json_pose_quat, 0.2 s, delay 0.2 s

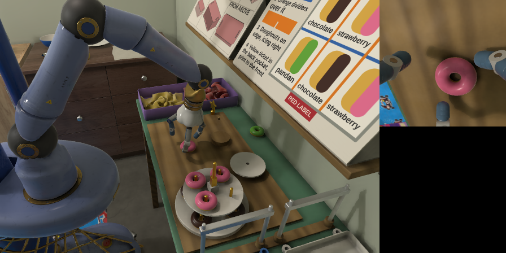R 424 222 48, -19 8 -98, 90 -37 -21, 80, tips 0 -48 146, 41 24 146, -42 24 146. Base. Camera 515 -483 619, -8 80 -59, 99 10 0
{"arm": {"position": [0.424, 0.222, 0.048], "rotation": [0.088, -0.827, -0.553, 0.058], "gripper": 0.080, "thumb": [0.000, -0.048, 0.146], "index": [0.041, 0.024, 0.146], "middle": [-0.042, 0.024, 0.146]}, "base": [0.000, 0.000, 0.000]}

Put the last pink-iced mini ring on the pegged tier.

{"arm": {"position": [0.420, 0.221, 0.029], "rotation": [0.088, -0.824, -0.556, 0.059], "thumb": [0.000, -0.047, 0.146], "middle": [-0.042, 0.025, 0.146]}}
